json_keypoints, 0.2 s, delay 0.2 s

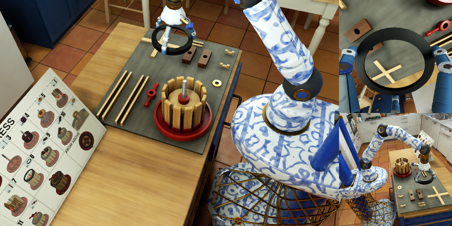R 545 -174 155, 6 0 -100, 86 51 6, 142, tips 0 -89 142, 76 42 143, -72 42 144. Base. Camera 205 748 938, 22 -58 -79, -94 -35 0
{"arm": {"points": [537.6, -173.8, 274.6, 475.5, -214.8, 150.3, 615.1, -132.9, 159.3], "thumb": [0.0, -89.2, 142.0], "index": [75.6, 42.2, 143.1], "middle": [-72.4, 41.7, 144.5]}, "base": [0.0, 0.0, 0.000]}

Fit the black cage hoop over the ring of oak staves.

{"arm": {"points": [508.7, -114.4, 318.3, 444.3, -155.3, 195.2, 583.9, -73.4, 201.6], "thumb": [1.0, -60.2, 150.0], "index": [40.4, 16.6, 151.1], "middle": [-42.4, 21.7, 151.5]}, "base": [0.1, 0.0, 0.000]}
